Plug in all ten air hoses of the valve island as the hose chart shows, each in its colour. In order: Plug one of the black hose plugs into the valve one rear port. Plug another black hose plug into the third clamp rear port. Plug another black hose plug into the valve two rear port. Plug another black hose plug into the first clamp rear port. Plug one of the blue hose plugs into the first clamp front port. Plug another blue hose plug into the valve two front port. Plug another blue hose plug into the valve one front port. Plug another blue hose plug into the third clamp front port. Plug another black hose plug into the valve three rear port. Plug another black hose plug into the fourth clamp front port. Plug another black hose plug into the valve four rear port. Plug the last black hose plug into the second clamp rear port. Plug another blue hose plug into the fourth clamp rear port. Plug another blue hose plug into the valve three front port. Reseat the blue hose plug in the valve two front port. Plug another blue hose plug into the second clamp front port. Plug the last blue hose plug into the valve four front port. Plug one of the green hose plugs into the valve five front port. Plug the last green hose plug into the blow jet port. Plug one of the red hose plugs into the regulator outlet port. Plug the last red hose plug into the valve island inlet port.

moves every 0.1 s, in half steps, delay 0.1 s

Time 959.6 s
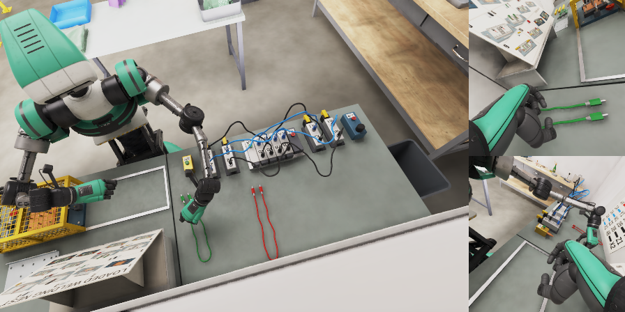C562 R352696325491597525594500534011t517528606i517566608m506543574r490540566l479539559e264691321 L430731310491599508574501567012t517472606i518434608m506456574r490460566l479461559e432690399

L478536559509528503500
L485542552507522503500
L489538540504514502500
L492526527501510502500
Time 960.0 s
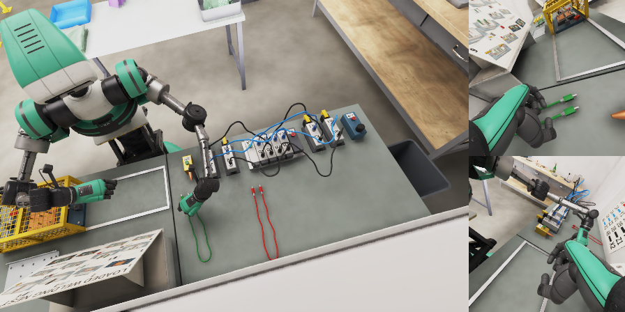C562 R353696325491597525594500534011t517528606i517566608m506543574r490540566l479539559e264691321 L426738321491599514584500554012t517472606i518434608m506456574r490460566l479461559e434694404

L496512515
L499504506501502502500
hold
hold
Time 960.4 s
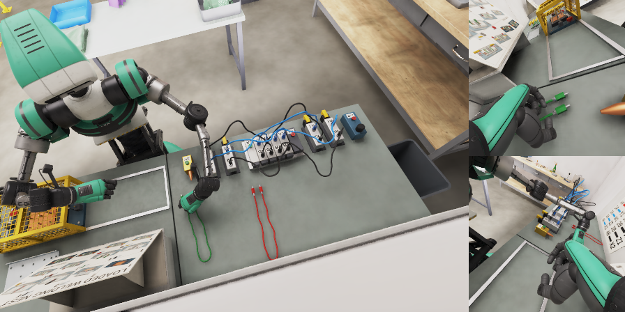C562 R352696325491597525594500534011t517528606i517566608m506543574r490540566l479539559e264691321 L426740322491598515585500552012t517472606i518434608m506456574r490460566l479461559e434695405

L500500500
L500504500
L501508502
L504512502
L504512502
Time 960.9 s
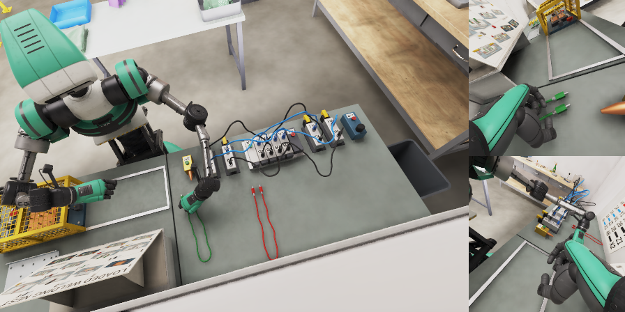C562 R352696325491597525594500534011t517528606i517566608m506543574r490540566l479539559e264691321 L426741323490598515585500552012t517472606i518434608m506456574r490460566l479461559e434696405

L504512502
L502510503
L501510504
L499510503
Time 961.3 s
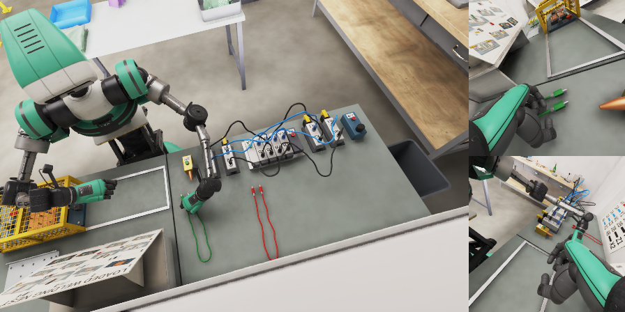C562 R352696325491597525594500534011t517528606i517566608m506543574r490540566l479539559e264691321 L427744323490598515585500552012t517472606i518434608m506456574r490460566l479461559e433697406

L499512503502500499500
L499510503
hold
L501502504
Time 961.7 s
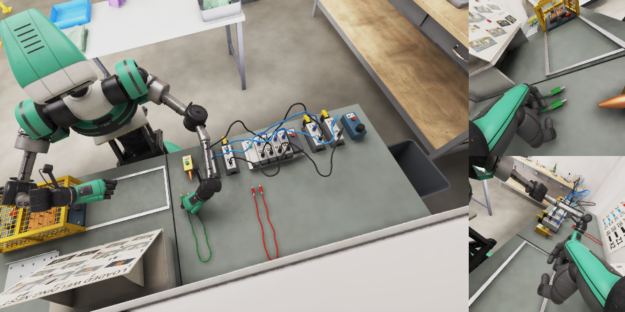C562 R352696325491597525594500534011t517528606i517566608m506543574r490540566l479539559e264691321 L426746323491598516585500552012t517472606i518434608m506456574r490460566l479461559e433697406

L503502508
L505502511
L508500511i500501500
L508500511501500502500
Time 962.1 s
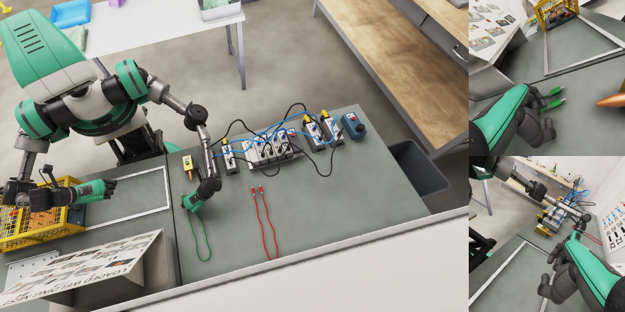C562 R352696325491597525594500534011t517528606i517566608m506543574r490540566l479539559e264691321 L427746325491598516585500552012t517472606i518434608m506456574r490460566l479461559e434697407

L505500511
L505500511504500502500
L505500511
L507500510504500502500
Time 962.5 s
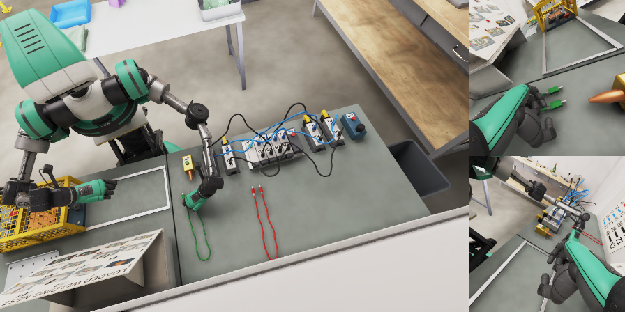C562 R352696325491597525594500534011t517528606i517566608m506543574r490540566l479539559e264691321 L428746327490598517585500552012t517472606i518434608m506456574r490460566l479461559e435698408

L507500507504500502500
L506498505504500502500
L498496501504500502500
L493494497504500502500
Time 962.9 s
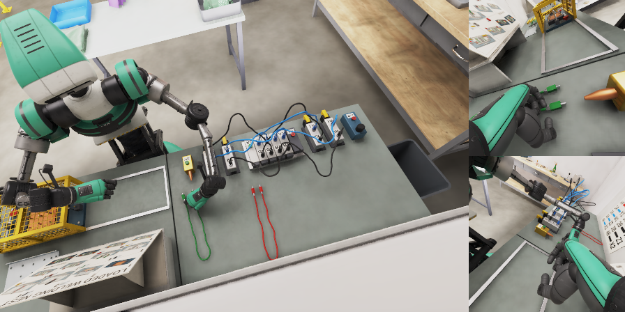C562 R352696325491597525594500534011t517528606i517566608m506543574r490540566l479539559e264691321 L429746329488597520585500552012t517472606i518434608m506456574r490460566l479461559e434697408

L492494496504500502500
L495494496504500502500
hold
hold
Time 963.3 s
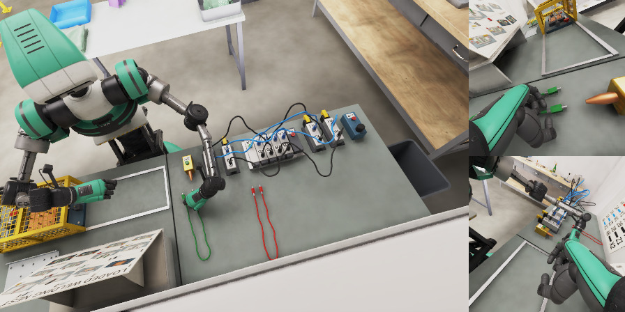C562 R352696325491597525594500534011t517528606i517566608m506543574r490540566l479539559e264691321 L428745328487597522585500552012t517472606i518434608m506456574r490460566l479461559e434697406

hold
hold
hold
hold
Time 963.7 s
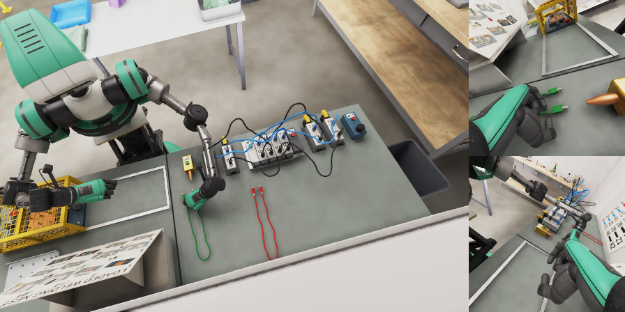C562 R352696325491597525594500534011t517528606i517566608m506543574r490540566l479539559e264691321 L428745328487597522585500552012t517472606i518434608m506456574r490460566l479461559e434697406

L498498501501502502500
L496498505504512502500
L493498507507522503500
L491498508507522503500
L493498507504516502500
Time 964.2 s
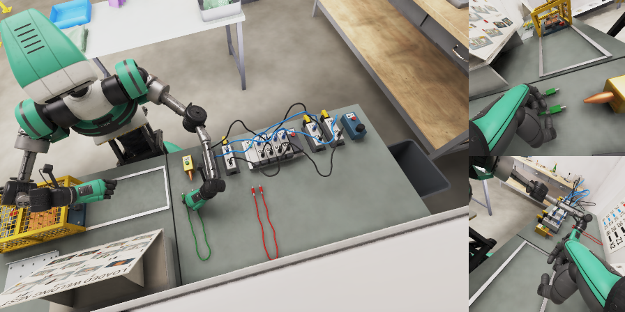C562 R353696325491597525594500534011t517528606i517566608m506543574r490540566l479539559e264691321 L427745329487596526590500544012t517472606i518434608m506456574r490460566l479461559e431696402

L495498511504512502500
L495500511503510501500
L495500511503508501500
L494502512503504501500
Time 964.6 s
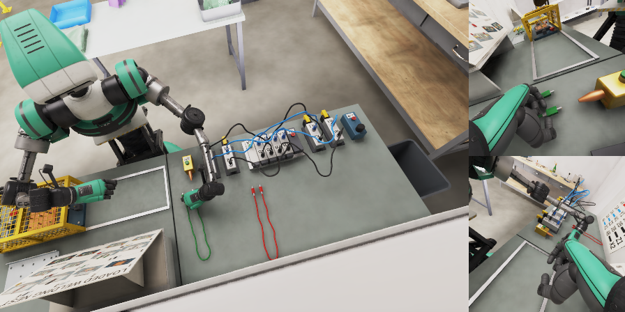C562 R353696325491597525594500534011t517528606i517566608m506543574r490540566l479539559e265691321 L426745331489595529593500536012t517472606i518434608m506456574r490460566l479461559e431695401

L495502511503502501500
L497504507
L499504503
hold
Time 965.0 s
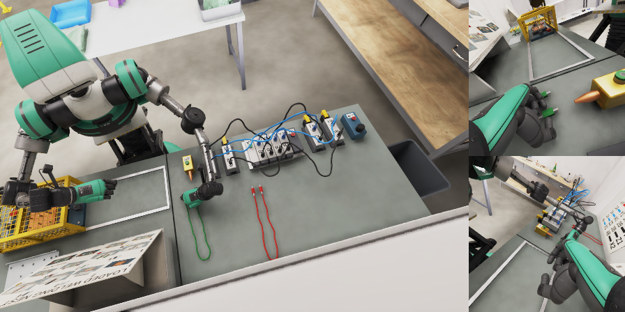C562 R352696325491597525594500534011t517528606i517566608m506543574r490540566l479539559e264691321 L426745333489594531594500535012t517472606i518434608m506456574r490460566l479461559e431696402

hold
hold
Lt500496500i500504500
L501500502t500495500i500505500
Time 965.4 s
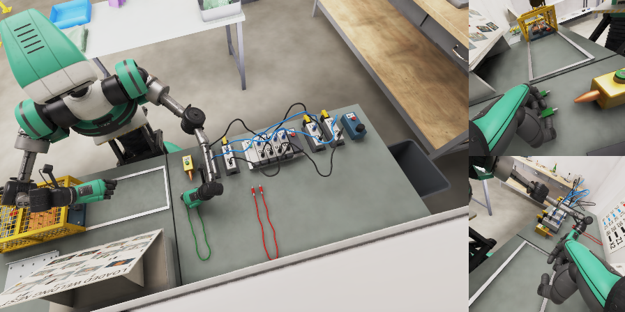C562 R352696325491597525594500534011t517528606i517566608m506543574r490540566l479539559e264691321 L426746333489594531594500535012t517472606i518434608m506456574r490460566l479461559e431696402

Li500505500
Li501506500
L500498500i501506500
Lt500501499i500503498
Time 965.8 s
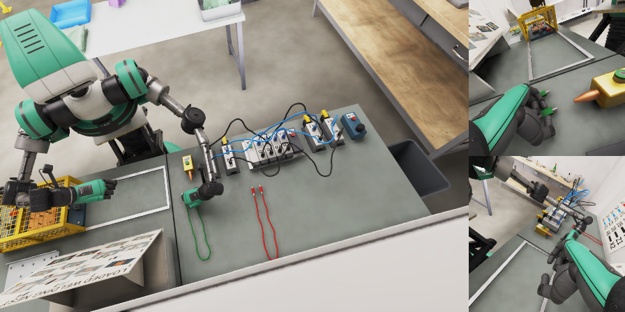C562 R352696325491597525594500534011t517528606i517566608m506543574r490540566l479539559e264691321 L426746333489594531594500535005t517467607i518440609m506456574r490460566l479461559e431696402

Lt501493496i501508495m500500497r500500498l500500498
Lt502486492i503512491r500500497
Lt502485492i503513492m501500497l501500497
Lt502484492i502515492m501500497r500500497
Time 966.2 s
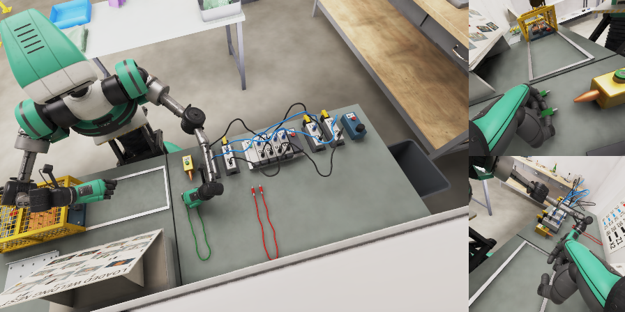C562 R352696325491597525594500534011t517528606i517566608m506543574r490540566l479539559e264691321 L426745333489594531594500535003t518467606i521442607m506456572r490460564l479461558e431696402

Lt502484491m500500497r500500497l501499497
Lm500500497
Lt502484491i503515491m500500497r500500497l500500498
Lm500500497r500499497l500500498
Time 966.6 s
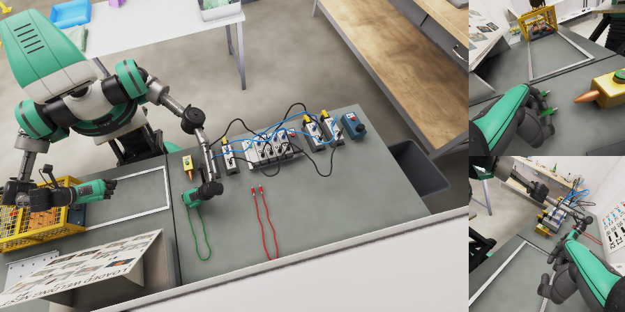C562 R352696325491597525594500534011t517528606i517566608m506543574r490540566l479539559e264691321 L426745333489595531594500535002t518466606i519442608m506456568r490460560l479460555e431696402

hold
Lm500500497r500499498l500499498
hold
hold
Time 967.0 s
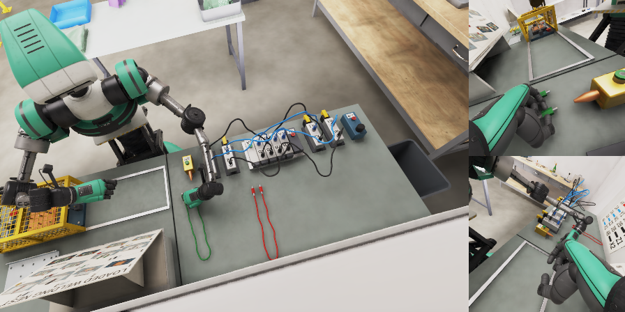C562 R352696325491597525594500534011t517528606i517566608m506543574r490540566l479539559e264691321 L426745333489595531594500535002t518466606i518442608m506456564r490459557l479460552e431696402

R517510500 L500494500m500499498r500499499l500499499
R539520500500498500500 L500486500
R562534498501496502500 L503478501
R577542498501496502500 L506472501r499499499
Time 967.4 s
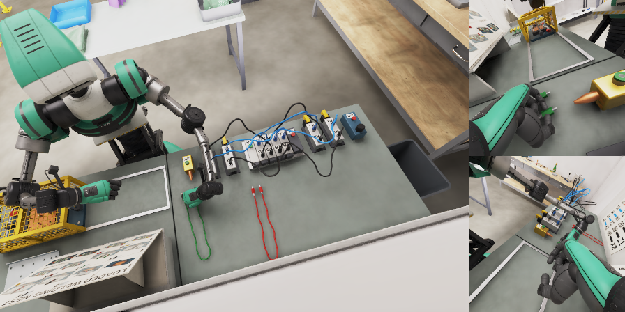C562 R359700325491596525594500535011t517528606i517566608m506543574r490540566l479539559e270692320 L426743333489594531594499535002t518465606i518442608m506455563r490458557l478459551e432696402

R583548501501496502500 L510472500e506480498
R584548502500496500500 L516472501
R584548502 L520476501
R584550502499498498500 L521478502
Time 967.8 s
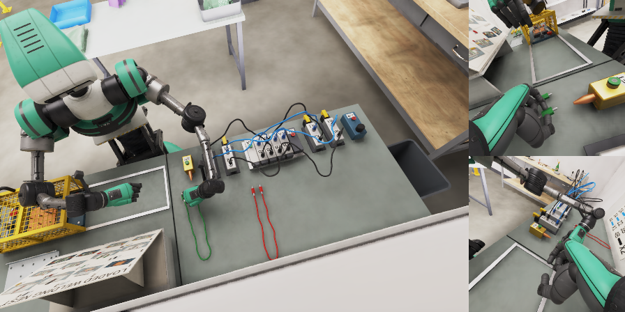C562 R376709325489596526592501538011t517528606i517566608m506543574r490540566l479539559e285694321 L429738333489594531594500535002t518465606i518442608m506455563r489458556l478459551e433692402

R586548504 L522480500
R586546504 L523480501
R585548507 L521478502
R499502498500500500500 L496504501
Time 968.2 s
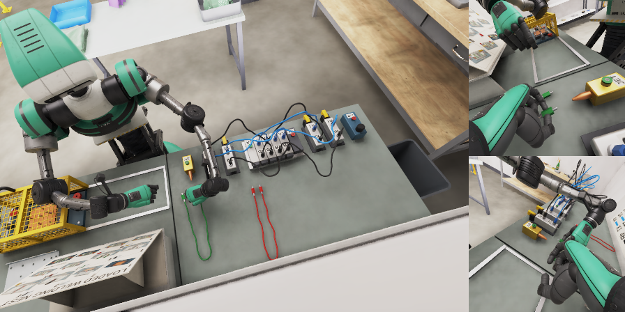C562 R385715326489596525592500539011t517528606i517566608m506543574r490540566l479539559e293694323 L433734333489594531594500535002t518465606i518442608m506455563r489458556l478459551e433689400

hold
hold
hold
L500500500
hold
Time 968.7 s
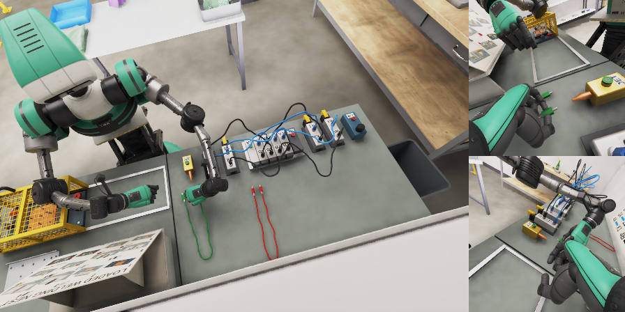C562 R385715326489596526592501539011t517528606i517566608m506543574r490540566l479539559e293694323 L431736333489594531594500535002t518465606i518442608m506455562r489458556l478459551e432690400

Re490478490
Re483458483
Re481448479
Re484450484
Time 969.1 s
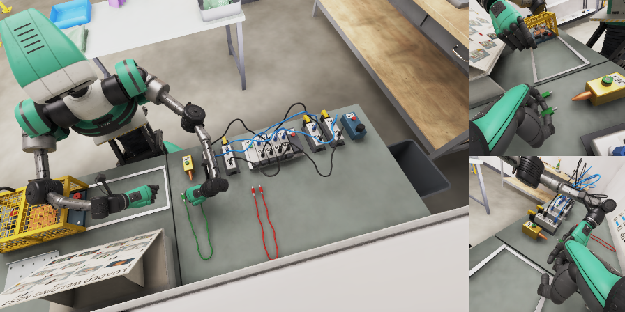C562 R386715326488596525592501539011t517528606i517566608m506543574r490540566l479539559e291688321 L432736333489594531594500535002t518465606i518442608m506455562r489458556l478459551e433690401

Re486450487
hold
hold
hold
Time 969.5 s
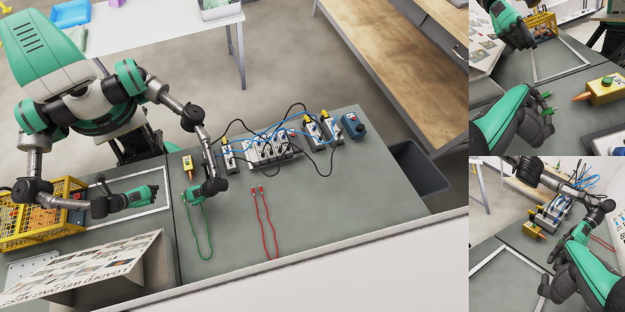C562 R386715326488596526592501539011t517528606i517566608m506543574r490540566l479539559e289681319 L431736333489594531594500535002t518465606i518442608m506455562r489458556l478459551e432690400

hold
R516490501 L503496501
R534482503e531482503 L508492502
R556478507499502498500 L513488501t502485492i504516489r500499500
R571484507 L517486500
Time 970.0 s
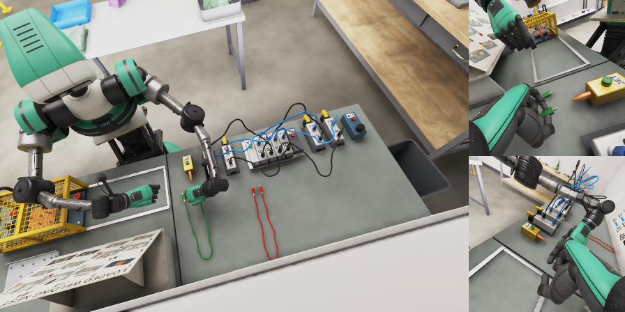C562 R390713326489596526592500539011t517528606i517566608m506543574r490540566l479539559e295679320 L432735333489594531594500535002t518465606i518442608m506455562r489458556l478459551e433690400

R579496508 L517484500
R576516508 L517484500
R563542507 L517484503
R552562505 L517484503
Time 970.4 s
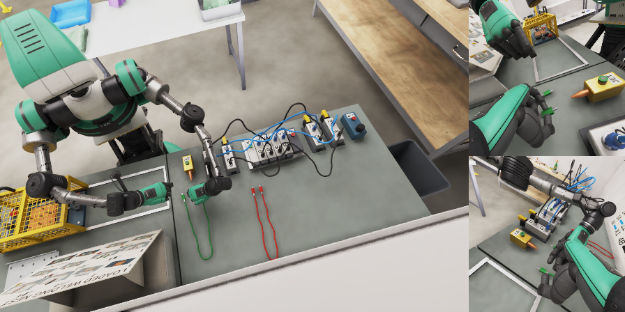C562 R405714327489596526592500538011t517528606i517566608m506543574r490540566l479539559e311678326 L436732333489594531594500535002t518465606i518442608m506455562r490457556l478459551e432687398

R538574505 L517484503
R529576507e528520522 L517484500
R518570505 L514486500
R511560502e514512513 L513488501
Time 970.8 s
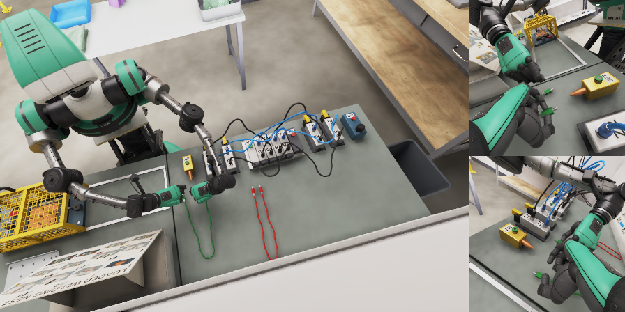C562 R412728329489596526592500538011t517528606i517566608m506543574r490540566l479539559e318683331 L440729334489594531594500535002t518465606i518442608m506455562r490457556l478459551e432685397

R506546501 L508492502
R502530499 L507494503
R500516500 L503496501
hold
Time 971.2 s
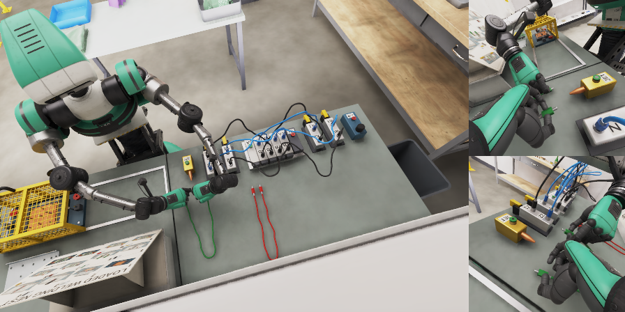C562 R414737329489596526593500538011t517528606i517566608m506543574r490540566l479539559e319685333 L441728334489594531594500535002t518465606i518442608m506455562r490457556l478459551e431684396

R498500501499500498500
hold
hold
hold
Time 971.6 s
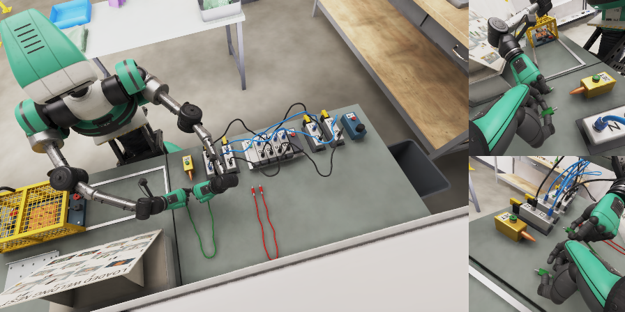C562 R413737329490596525593500538011t517528606i517566608m506543574r490540566l479539559e318685332 L441727334489594531594500535002t518465606i518442608m506455562r490457556l478459551e431684396

R500502500
R502506499501498502500
R503510498
R503512501503498501500
R502512499503498501500
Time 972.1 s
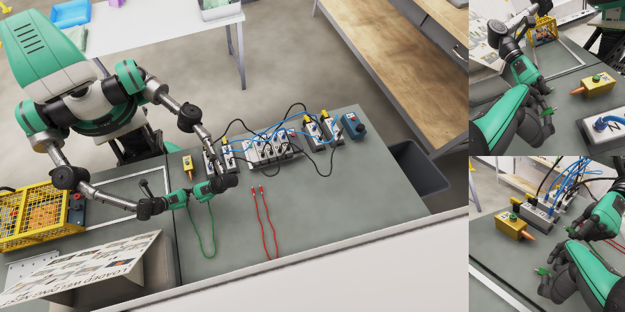C562 R414738328489596526592500539011t517528606i517566608m506543574r490540566l479539559e321686334 L441728334489594531594500535002t518465606i518442608m506455562r490457556l478459551e431684396

R502510499
R502510496501498502500
R502512499501498502500
R502512499503498501500
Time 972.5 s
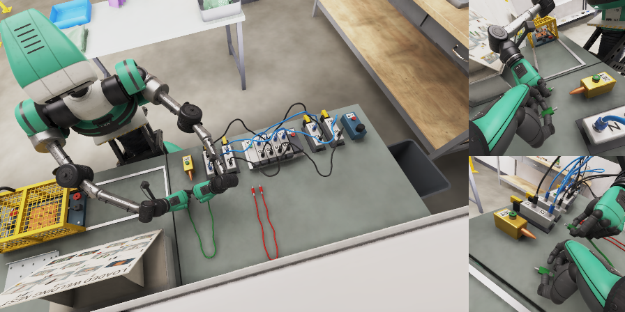C562 R414741328488595527592500540011t517528606i517566608m506543574r490540566l479539559e324686337 L441727334489594531594500535002t518465606i518442608m506455562r490457556l478459551e431684396

R500510500503498501500
R500510500
R501510502
R500510500
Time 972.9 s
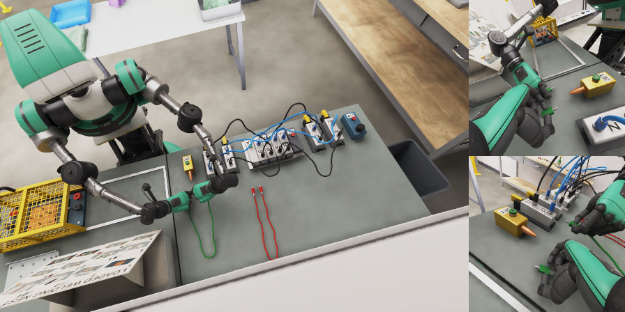C562 R414743328487595529591500541011t517528606i517566608m506543574r490540566l479539559e327686340 L441728334489594531594500535002t518465606i518442608m506455562r490457556l478459551e431684396

R500510500
R500508500
hold
hold
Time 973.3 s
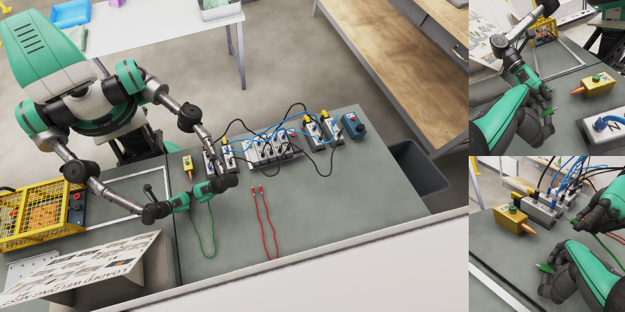C562 R414745328487595528591500541011t517528606i517566608m506543574r490540566l479539559e328687341 L441728334489594531594500535002t518465606i518442608m506455562r490457556l478459551e431684396

R496498501t500501500i500499500
R493498500t500505500i500495500
hold
Ri500495500
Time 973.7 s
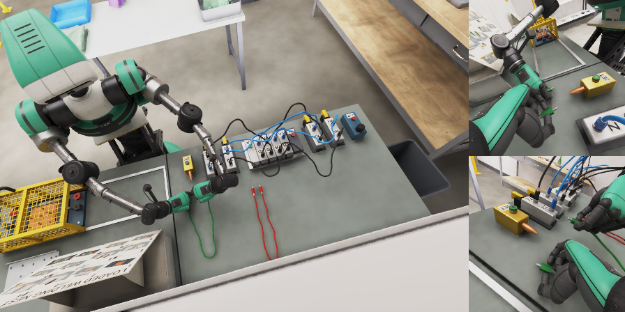C562 R414745328487595528591500541008t517530606i518563608m506543574r490540566l479539559e326687339 L441728334489594531594500535002t518465606i518442608m506455562r490457556l478459551e431684396

Ri501495500
Ri501495500
Rt500498500i500499500
Rt501502499i500497498m500500499r500500499l500500499 Lt501486493
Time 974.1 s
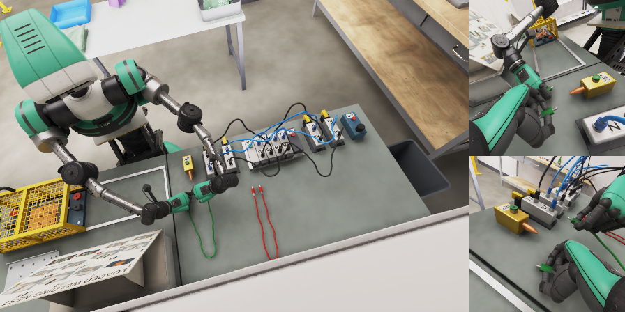C562 R414745328487595528591500541004t517532606i519559608m506543574r490540566l479539559e326687339 L441728334489594531594500535002t518465606i518442608m506455562r490457556l478459551e431684396

Rt501502498i500498498m500500498r500501498
Rt501504499i501495498m500500497l500501498
Rt500504499r500501498
Ri501495498m500500498r500500498l500501498
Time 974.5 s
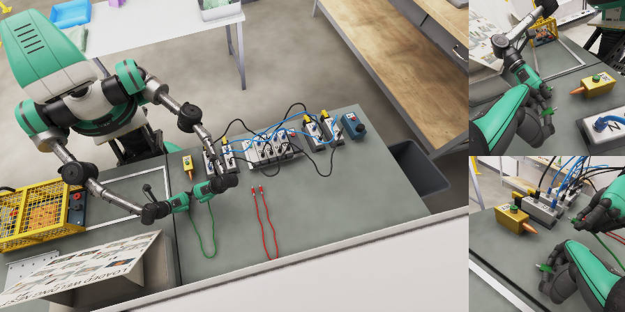C562 R414745328487595528591500541003t518533606i518558607m506543572r490541564l478539558e326687339 L441728334489594531594500535002t518465606i518442608m506455562r490457556l478459551e431684396

Rt500506498i501494498m500500498r500500498
Rt500507497i501494497m500500498r500500498l501500498
Ri501493497m500500497r500501498l501500498
Rt500508496i501492496m500500497r500500497l500501498
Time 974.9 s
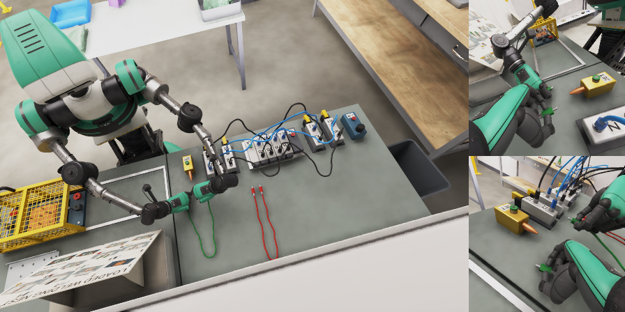C562 R414745328487595528591500541002t518533607i518558608m506543569r490541561l479540556e326687339 L441728334489594531594500535002t518465606i518442608m506455562r490457556l478459551e431684396

Rm500500497l500500498
Rm500500497r500500497l500501498
Rm500500497l500501498
R500490500 L500490500
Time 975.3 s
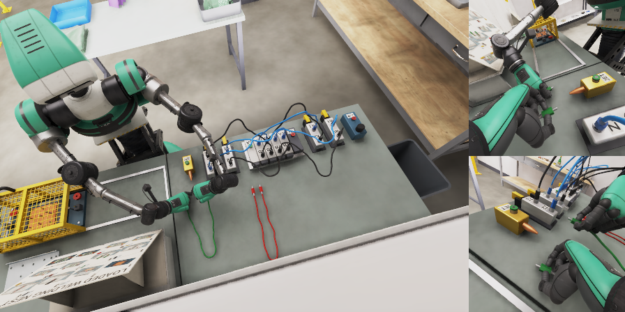C562 R414745328487595528591500541002t518533607i518558608m506544565r490541558l479541553e326687339 L441728334489594531594500535002t518465606i518442608m506455562r490457556l478459551e431684396

R500468500m500501498r499501498l500501498 L500474500
R500440500496500498500 L498454501496500498500
R497414502491502497500e459460458 L498438504489498495500
R492400506484504494500 L497430507483498493500
